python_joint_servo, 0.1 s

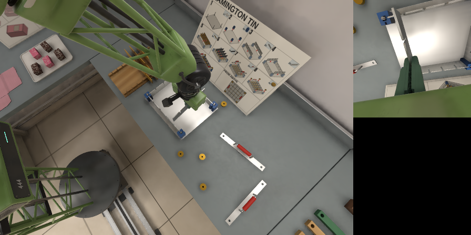R joints 12 46 103 0 31 -21, 845 -165 970, 0 0 -100, -17 99 0, 2. Torso joints 755. Base. Camera 707 -361 1556, 12 30 -95, 83 -56 -7
arm.servo_j([0.207, 0.799, 1.806, -0.003, 0.535, -0.374])
arm.gripper.move(0.002)
torso.move(0.755)
base.move(0.000, 0.000, 0.000)

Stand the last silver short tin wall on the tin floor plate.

arm.servo_j([0.241, 0.815, 1.769, -0.003, 0.557, -0.348])
arm.gripper.move(0.000)
